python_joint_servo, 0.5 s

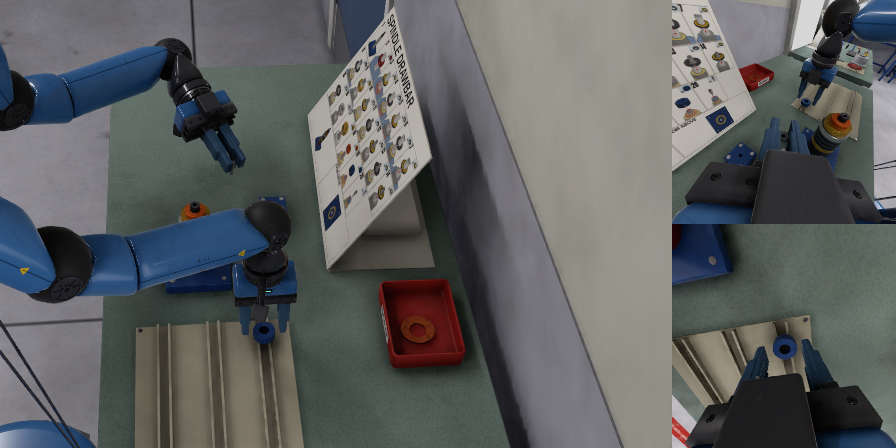R joints -24 29 53 0 -82 -66, 550 -3 904, 0 0 -100, 100 1 0, 49. L joints 34 10 76 70 -95 -96, 518 259 1019, 43 -83 -34, -89 -46 0, 14. Torso joints 845. Base. Camera 451 -1014 2175, 14 69 -71, 99 -13 6
right.servo_j([-0.424, 0.503, 0.927, 0.003, -1.431, -1.157])
right.gripper.move(0.049)
left.servo_j([0.593, 0.168, 1.325, 1.216, -1.651, -1.684])
left.gripper.move(0.014)
torso.move(0.845)
base.move(0.000, 0.000, 0.000)

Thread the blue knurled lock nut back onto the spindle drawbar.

right.servo_j([-0.424, 0.516, 0.876, 0.003, -1.393, -1.157])
left.servo_j([0.593, 0.168, 1.324, 1.216, -1.651, -1.684])
left.gripper.move(0.000)
